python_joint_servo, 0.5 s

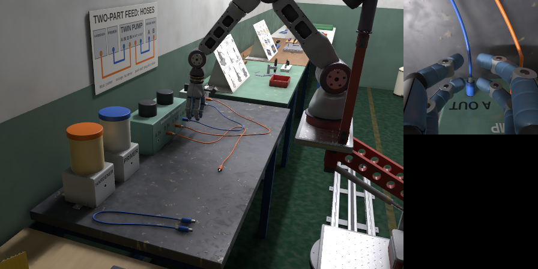R joints -13 37 106 0 35 -79, 809 123 75, 2 1 -100, -2 100 1, 16, tips 19 -16 146, 18 16 146, -18 16 146, -18 -16 147. Torso joints 430. Base. Camera 280 1584 654, 29 -87 -39, -94 -33 4
arm.servo_j([-0.223, 0.646, 1.855, 0.007, 0.618, -1.376])
arm.gripper.move(0.016)
arm.move_thumb(0.019, -0.016, 0.146)
arm.move_index(0.018, 0.016, 0.146)
arm.move_middle(-0.018, 0.016, 0.146)
arm.move_ring(-0.018, -0.016, 0.147)
torso.move(0.430)
base.move(0.000, 0.000, 0.000)

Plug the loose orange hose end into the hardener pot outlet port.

arm.servo_j([-0.232, 0.582, 1.939, 0.012, 0.616, -1.638])
arm.move_thumb(0.018, -0.017, 0.146)
arm.move_middle(-0.018, 0.015, 0.146)
arm.move_ring(-0.018, -0.015, 0.147)
